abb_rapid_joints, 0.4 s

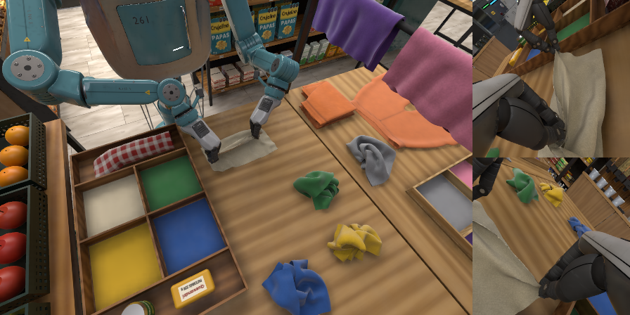R joints 75 17 -92 92 27 -61 69, 543 16 818, 8 3 -100, 93 35 9, 0, tips 12 40 125, 17 49 125, 4 49 125. L joints 24 16 -4 100 47 -83 -41, 503 192 801, 5 -7 -100, -60 79 -8, 0, tips 13 -39 124, 20 -48 125, 4 -49 126. Torso joints 276. Base. Camera 889 -86 1379, -47 26 -85, 42 91 4
T_ROB_R: MoveAbsJ [74.9,17.1,-92.3,91.6,27.4,-61.4,69.3], vmax, fine, tool0;
T_ROB_R: g_MoveTo 0.0;
T_ROB_R: Set_thumb [12.2,40.4,125.3];
T_ROB_R: Set_index [17.3,49.0,124.9];
T_ROB_R: Set_middle [4.4,48.7,125.1];
T_ROB_L: MoveAbsJ [23.9,16.1,-4.3,99.9,46.8,-82.6,-41.2], vmax, fine, tool0;
T_ROB_L: g_MoveTo 0.0;
T_ROB_L: Set_thumb [13.3,-38.6,124.5];
T_ROB_L: Set_index [20.2,-48.3,124.8];
T_ROB_L: Set_middle [3.5,-49.0,125.8];
Set_torso [276.2];
Set_base [0.0,0.0,0.0];

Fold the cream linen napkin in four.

T_ROB_R: MoveAbsJ [74.6,13.5,-93.8,83.1,29.5,-58.0,68.7], vmax, fine, tool0;
T_ROB_R: Set_thumb [16.7,62.6,116.9];
T_ROB_R: Set_index [19.9,34.9,118.9];
T_ROB_R: Set_middle [5.1,43.0,122.1];
T_ROB_L: MoveAbsJ [24.1,15.6,-4.8,97.7,44.7,-80.5,-41.0], vmax, fine, tool0;
T_ROB_L: Set_thumb [17.2,-59.0,116.5];
T_ROB_L: Set_index [19.4,-34.4,118.1];
T_ROB_L: Set_middle [4.3,-43.1,121.9];
Set_torso [275.1];
Set_base [0.0,0.1,0.0];
